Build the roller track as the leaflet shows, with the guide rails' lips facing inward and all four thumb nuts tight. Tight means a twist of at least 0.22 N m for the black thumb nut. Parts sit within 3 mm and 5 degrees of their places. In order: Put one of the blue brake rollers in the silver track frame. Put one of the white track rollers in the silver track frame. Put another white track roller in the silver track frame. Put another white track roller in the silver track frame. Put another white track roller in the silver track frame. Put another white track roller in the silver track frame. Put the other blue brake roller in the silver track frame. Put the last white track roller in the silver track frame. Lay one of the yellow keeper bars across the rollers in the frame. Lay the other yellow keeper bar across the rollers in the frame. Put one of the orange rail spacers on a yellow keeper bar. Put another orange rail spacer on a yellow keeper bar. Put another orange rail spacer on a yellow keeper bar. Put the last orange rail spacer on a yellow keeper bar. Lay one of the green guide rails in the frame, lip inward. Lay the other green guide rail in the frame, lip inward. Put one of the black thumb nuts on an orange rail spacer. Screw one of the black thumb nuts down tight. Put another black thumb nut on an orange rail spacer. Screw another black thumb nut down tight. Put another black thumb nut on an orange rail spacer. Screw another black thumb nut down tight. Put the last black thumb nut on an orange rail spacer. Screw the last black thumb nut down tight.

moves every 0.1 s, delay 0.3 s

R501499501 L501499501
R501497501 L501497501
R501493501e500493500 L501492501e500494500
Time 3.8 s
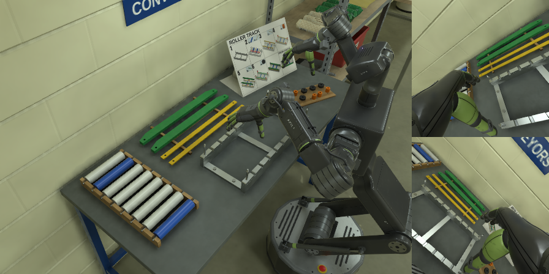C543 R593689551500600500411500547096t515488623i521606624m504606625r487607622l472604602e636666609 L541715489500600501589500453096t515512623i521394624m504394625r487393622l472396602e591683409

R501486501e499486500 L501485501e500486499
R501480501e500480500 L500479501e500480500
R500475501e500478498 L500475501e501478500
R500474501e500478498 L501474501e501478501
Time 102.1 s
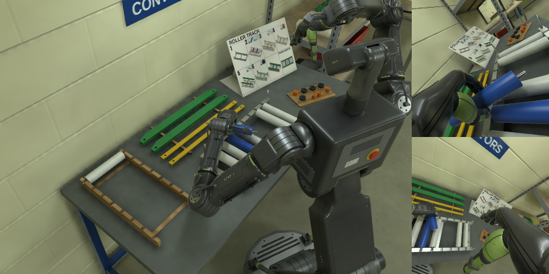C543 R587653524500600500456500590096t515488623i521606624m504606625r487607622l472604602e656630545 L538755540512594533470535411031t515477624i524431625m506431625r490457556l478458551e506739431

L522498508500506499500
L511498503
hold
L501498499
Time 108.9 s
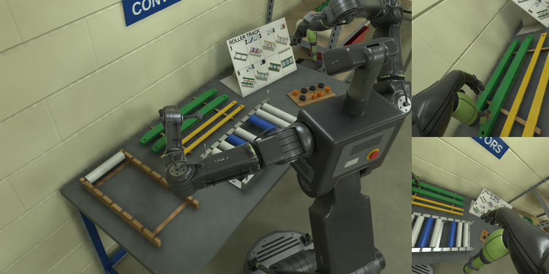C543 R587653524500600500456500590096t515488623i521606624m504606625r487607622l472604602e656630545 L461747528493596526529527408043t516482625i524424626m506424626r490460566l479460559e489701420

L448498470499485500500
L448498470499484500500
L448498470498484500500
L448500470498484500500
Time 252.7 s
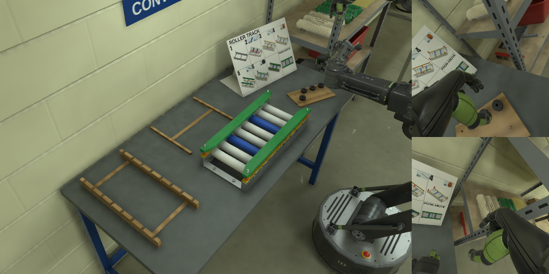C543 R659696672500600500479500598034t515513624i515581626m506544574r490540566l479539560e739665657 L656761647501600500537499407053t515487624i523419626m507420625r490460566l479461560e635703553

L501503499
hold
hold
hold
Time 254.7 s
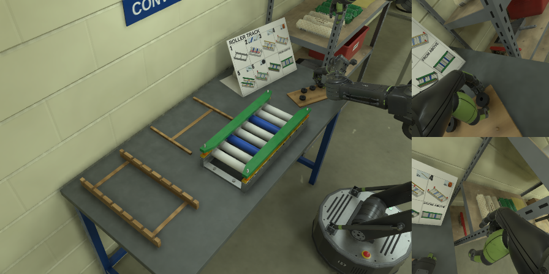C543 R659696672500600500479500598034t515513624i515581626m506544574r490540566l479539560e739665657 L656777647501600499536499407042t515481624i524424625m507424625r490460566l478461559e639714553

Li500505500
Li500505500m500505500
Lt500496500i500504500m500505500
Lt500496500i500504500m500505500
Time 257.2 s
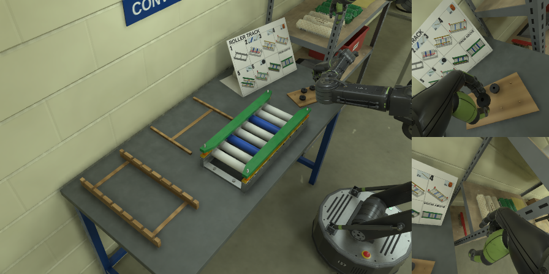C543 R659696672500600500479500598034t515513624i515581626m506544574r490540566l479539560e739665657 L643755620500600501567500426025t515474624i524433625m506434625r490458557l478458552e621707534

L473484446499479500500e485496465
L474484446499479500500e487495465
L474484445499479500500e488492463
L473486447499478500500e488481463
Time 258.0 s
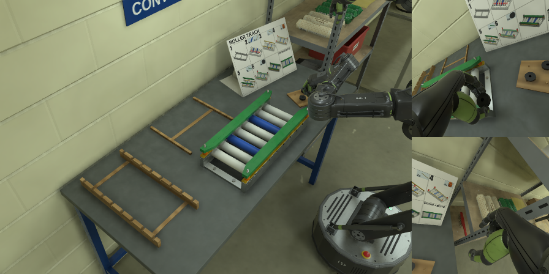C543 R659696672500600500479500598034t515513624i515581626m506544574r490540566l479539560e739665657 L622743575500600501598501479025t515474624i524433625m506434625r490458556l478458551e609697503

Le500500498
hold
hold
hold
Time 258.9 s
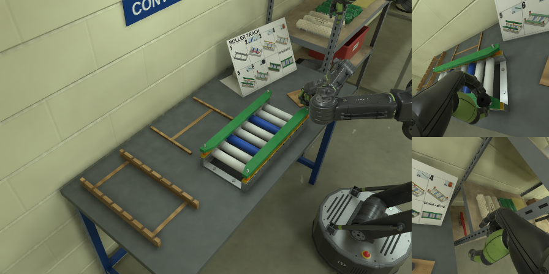C543 R659696672500600500479500598034t515513624i515581626m506544574r490540566l479539560e739665657 L619745570500600500599500485025t515474624i524433625m506434625r490458556l478458551e608697498

L502505498
L502506498500500501500
L501505499
L501505499
L501504499
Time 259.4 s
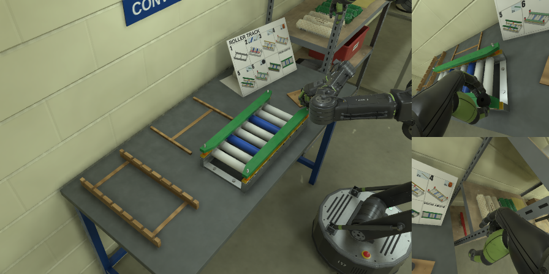C543 R659696672500600500479500598034t515513624i515581626m506544574r490540566l479539560e739665657 L619747569499600500599501485025t515474624i524433625m506434625r490458556l478458551e608698498

L500502499
hold
hold
L501499499
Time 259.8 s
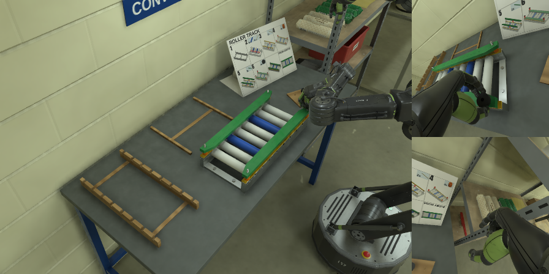C543 R659696672500600500479500598034t515513624i515581626m506544574r490540566l479539560e739665657 L619750569499600500599501485025t515474624i524433625m506434625r490458556l478458551e608699498

hold
L501501499
L501502499500502500500
L501502499500514500500
L501500499501529500500
L500500499500539500500e500489459
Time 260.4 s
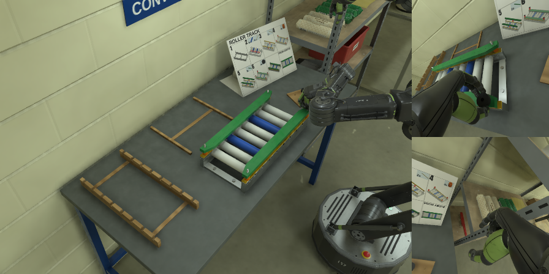C543 R659696672500600500479500598034t515513624i515581626m506544574r490540566l479539560e739665657 L619750569499600500599501484025t515474624i524433625m506434625r490458556l478458551e608699498

L501500499500544500500
L501500499500546500500m500507498r500499500
L501500499500546500500
L501500499500545500500e505485473
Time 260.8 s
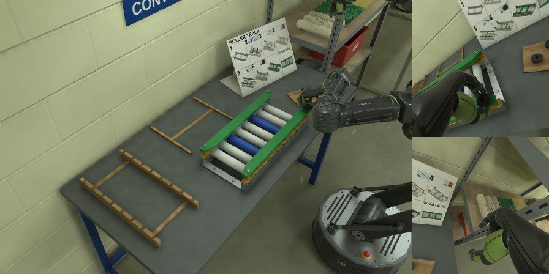C543 R659696671500600500479500598034t515513624i515581626m506544574r490540566l479539560e739665657 L619750569499600500577501436025t515474624i524433625m506434625r490458556l478458551e609695482

L501500499500541499500
L501500499500538499500
L501500499501536499500
L501500499501535500500
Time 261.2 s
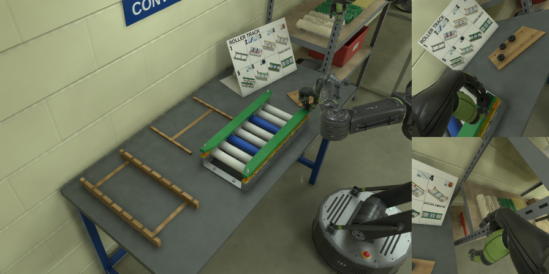C543 R659696671500600500479500598034t515513624i515581626m506544574r490540566l479539560e739665657 L619750569499600500522500403025t515473624i524433625m506434625r490457556l478458551e611690471

L501500499500534500500
L501500499500533500500e496503515
L501500499500523500500
hold
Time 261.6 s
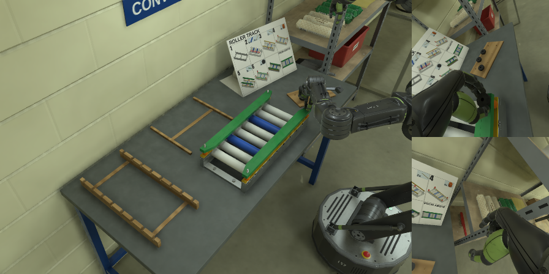C543 R659696671500600500479500598034t515513624i515581626m506544574r490540566l479539560e739665657 L619750569500600501465501406025t515473624i524433625m506434626r490457556l478458551e611689472

L502499499500502500500
hold
Lt501487497i499508498m500506498
Lt500495499i500503499m500502499
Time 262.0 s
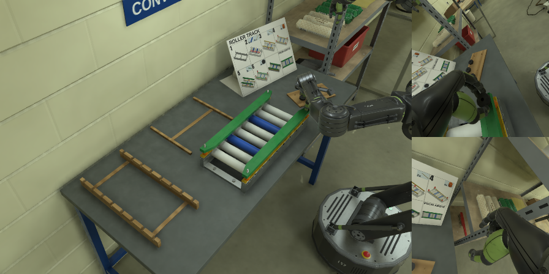C543 R659696671500600500479500598034t515513624i515581626m506544574r490540566l479539560e739665657 L619750569500600501452501412025t515473624i524433625m506434626r490457556l478458551e610690475

Lt500501500i500499500m500499500
Lt500503500i500497500m500497500
L501500499t500504500i500495500m500495500
Lt500515500i500485500m500483500r500500503l500500502
Lt500517500i500484500m500481499r500501504l501502505
Lt500513500m500487499r500504505l501503504
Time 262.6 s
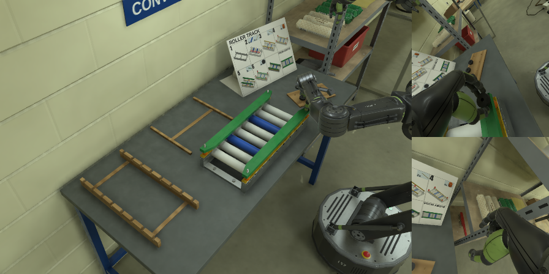C543 R659696671500600500479500598034t515513624i515581626m506544574r490540566l479539560e739665657 L619750569500600501452501412030t515476624i524431625m506432626r490457556l478458551e610690475

Lt500505500m500496500r500502505l501502504
Lr500499504l500500503
L501499498r500499503l500500503
L504500489r500500502
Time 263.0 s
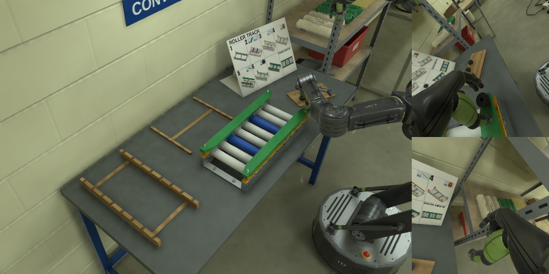C543 R659696672500600500479500598034t515513624i515581626m506544574r490540566l479539560e739665657 L619751569500600501452501412064t515493625i524414625m506413625r490460562l479461556e610690475

L507501478499500500500
L505500471r500501501l500500501
L500500471
L492500477
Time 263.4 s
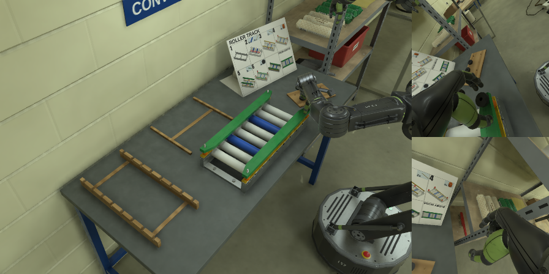C543 R659696672500600500479500598034t515513624i515581626m506544574r490540566l479539560e739665657 L620751565500600500452501412064t515493625i524414625m506413626r490459565l479461559e612690471

L483500485m500507499
L472500500m499509499
L465500514m498507499e492500520
L470499524500498501500e490499527
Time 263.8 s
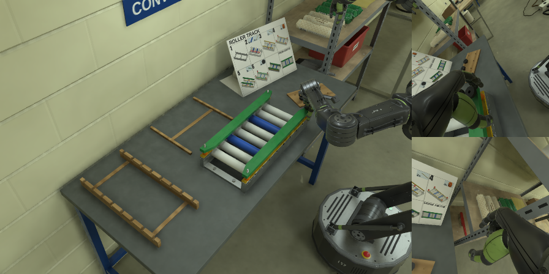C543 R660695671500600500479500598034t515513624i515581626m506544574r490540566l479539560e739665657 L618751555500600500451500413066t515493625i524414625m508410626r490460566l478461560e615690462

L490502526i499498500m497497501e491499526
L507501522i499493500m499497501
L520500514i500491500m500497501
L532498499i501491500
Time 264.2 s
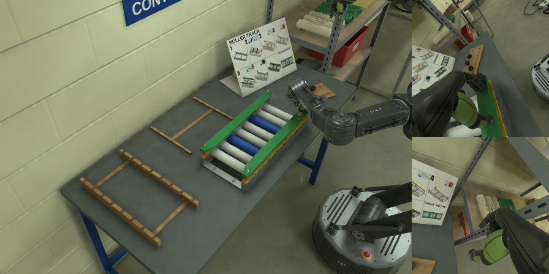C543 R658696671500600500479500598034t515513624i515581626m506544574r490540566l479539560e738665656 L607751562501600500452501412059t515493625i524420625m506417625r490460566l478461560e611690471

L538498485i502493500
L528499476
L511500474i502503500
L494500479i501504500m501508499
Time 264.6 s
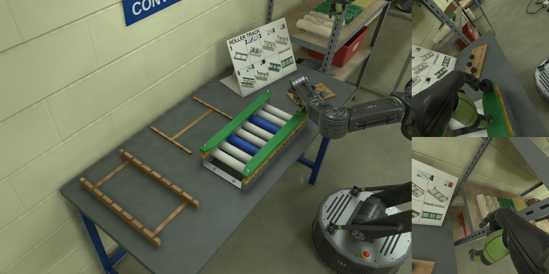C543 R659696672500600500479500598034t515513624i515581626m506544574r490540566l479539560e739665657 L615751565500600500453500412067t515492625i522408625m506413626r490460566l478461560e612690470

L483500486i500504500m500509499
L472500501m499509499
L466500515m498506499e492500520
L474501524m498499500e490499527
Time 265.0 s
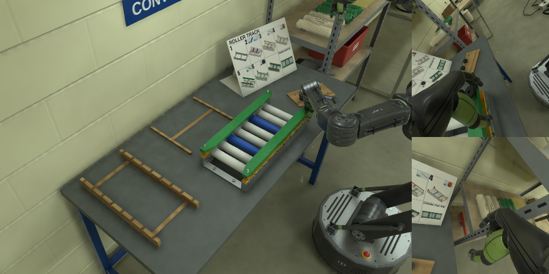C543 R660695671500600500479500598034t515513624i515581626m506544574r490540566l479539560e739665656 L619751555500600500452500412067t515493625i524412625m508410626r490460566l478461560e615690462

L490501525m499497501
L507501521i499493500m500496501
L519500515i500491500
L532499500i501491500m500498500
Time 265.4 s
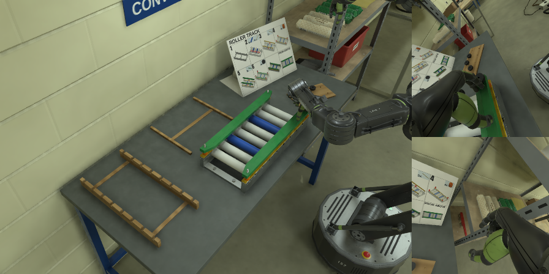C543 R658696671500600500479500598034t515513624i515581626m506544574r490540566l479539560e738665656 L607752561501600500452500412059t515492625i523420625m507417625r490460566l478461560e612690470

L539499485i502492500m500499500
L530499476i503500500
L512500474i502503500
L494501479i501504500m501508500
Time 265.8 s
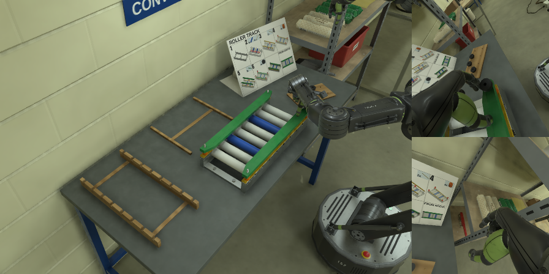C543 R659696672500600500479500598034t515513624i515581626m506544574r490540566l479539560e739665657 L617752564500600500453500412069t515492625i522408625m505409626r490460566l478461560e612690469

L482501486m500509499
L471501501m499509499e497500507
L465500515i500501500e492500520
L473500524m496499501e490500527
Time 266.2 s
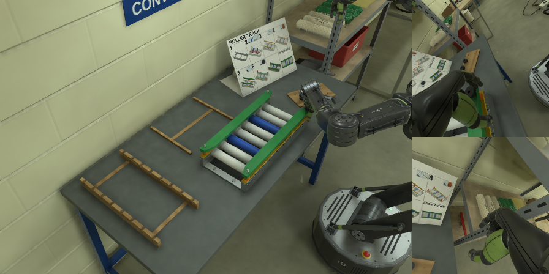C543 R660695671500600500479500598034t515513624i515581626m506544574r490540566l479539560e739665657 L619752555500600500452500412067t515493625i524412625m508410626r490460566l478461560e615690462

L491500526m498497501
L508500521i499494500m500496501
L520499514i500492500
L531498500i501492500
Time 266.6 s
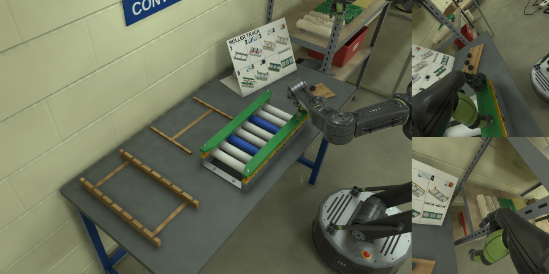C543 R658696671500600500479500598034t515513624i515581626m506544574r490540566l479539560e738665656 L607752562501600500452500412059t515493625i523419625m506417625r490460566l478461560e611690471

L538498486i502493500
L529499476
L512500474i502503500m501504499
L495499474i501503500m501508499
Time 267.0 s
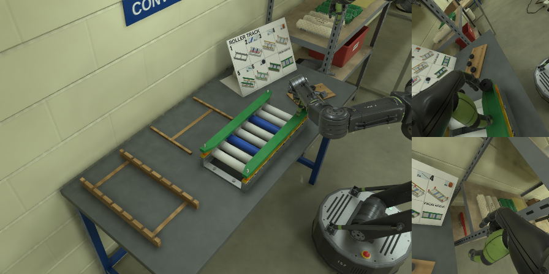C543 R659696672500600500479500598034t515513624i515581626m506544574r490540566l479539560e739665657 L615752565500600500453500412067t515492625i521408625m506413626r490460566l478461560e612690470

L487498477500498499500i501503500m500509499
L489493490500487499500i500502500m500506499e506494486
L497489505499473500500m500502500e503490493
L503486512499466501500m500498501
